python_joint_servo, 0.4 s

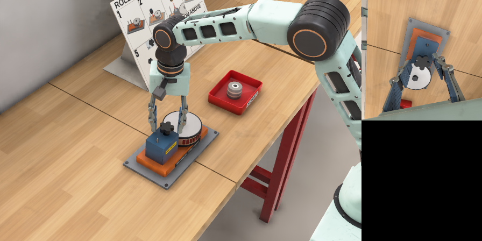R joints -25 32 -24 91 14 60 54, 551 67 988, -1 0 -100, 84 54 -1, 56. Torso joints 351. Base. Camera 27 882 1890, 38 -64 -67, -83 -56 7
arm.servo_j([-0.430, 0.560, -0.419, 1.591, 0.250, 1.052, 0.944])
arm.gripper.move(0.056)
torso.move(0.351)
base.move(0.000, 0.000, 0.000)

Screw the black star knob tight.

arm.servo_j([-0.431, 0.554, -0.421, 1.590, 0.248, 1.056, 0.946])
arm.gripper.move(0.058)
